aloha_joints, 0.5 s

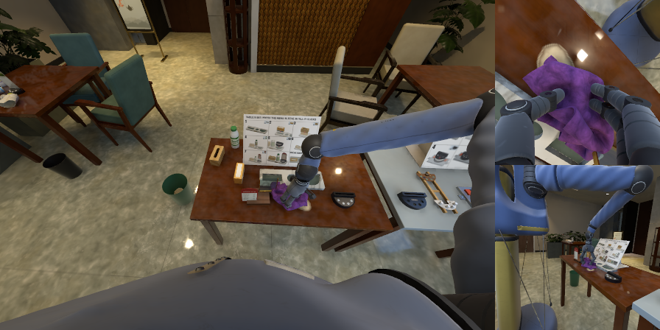R joints 87 42 -121 126 -64 -20 41, 512 -199 801, -1 0 -100, -64 77 1, 45, tips 0 -35 176, 15 33 178, -15 33 178. Torso joints 779. Base. Camera 130 -1 1586, 59 5 -80, 8 -100 0
[1.524, 0.727, -2.109, 2.208, -1.115, -0.349, 0.716, 0.29, 0.000, -0.035, 0.176, 0.015, 0.033, 0.178, -0.015, 0.033, 0.178, 0.779, 0.000, 0.000, 0.000]

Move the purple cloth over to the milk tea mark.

[1.542, 0.731, -2.100, 2.223, -1.131, -0.334, 0.730, 0.28, 0.000, -0.031, 0.175, 0.015, 0.031, 0.177, -0.015, 0.031, 0.177, 0.779, 0.000, 0.000, 0.000]
